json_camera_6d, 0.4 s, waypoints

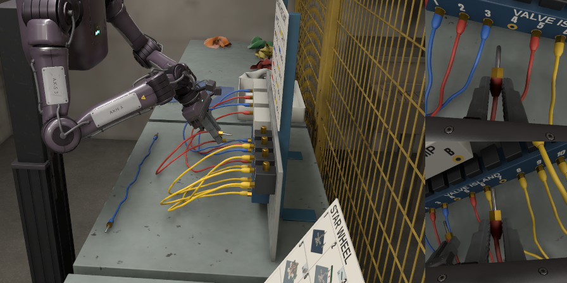R 8 -34 1443, 55 72 43, -25 63 -73, 14. L 20 -10 1598, 53 75 40, 8 42 -90, 14. Base. Camera 771, 2 -91 -42
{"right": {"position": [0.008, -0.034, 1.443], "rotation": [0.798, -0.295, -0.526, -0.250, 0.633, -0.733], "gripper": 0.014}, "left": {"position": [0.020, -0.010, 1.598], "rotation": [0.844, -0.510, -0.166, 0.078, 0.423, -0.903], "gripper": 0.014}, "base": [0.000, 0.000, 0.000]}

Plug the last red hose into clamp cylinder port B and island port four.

{"right": {"position": [0.057, -0.039, 1.468], "rotation": [0.836, -0.362, -0.413, -0.075, 0.670, -0.739], "gripper": 0.000}, "left": {"position": [0.062, 0.037, 1.611], "rotation": [0.847, -0.456, -0.272, -0.069, 0.413, -0.908], "gripper": 0.000}, "base": [0.000, 0.000, 0.000]}
